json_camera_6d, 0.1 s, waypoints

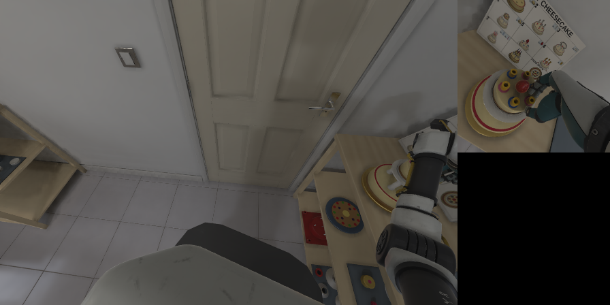R 687 84 571, 0 58 81, 100 -3 3, 27, tips 15 26 125, 24 67 125, 7 68 126, -10 40 64, -22 40 57. Base. Camera 695, 0 -59 -80
{"arm": {"position": [0.687, 0.084, 0.571], "rotation": [-0.039, -0.813, 0.581, 0.999, -0.030, 0.026], "gripper": 0.027, "thumb": [0.015, 0.026, 0.125], "index": [0.024, 0.067, 0.125], "middle": [0.007, 0.068, 0.126], "ring": [-0.010, 0.040, 0.064], "little": [-0.022, 0.040, 0.057]}, "base": [0.000, 0.000, 0.000]}

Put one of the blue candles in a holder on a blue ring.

{"arm": {"position": [0.687, 0.078, 0.562], "rotation": [-0.040, -0.813, 0.581, 0.999, -0.030, 0.026], "gripper": 0.027, "thumb": [0.015, 0.026, 0.124], "index": [0.024, 0.068, 0.125], "middle": [0.007, 0.068, 0.125], "ring": [-0.010, 0.040, 0.066], "little": [-0.021, 0.040, 0.058]}, "base": [0.000, 0.000, 0.000]}
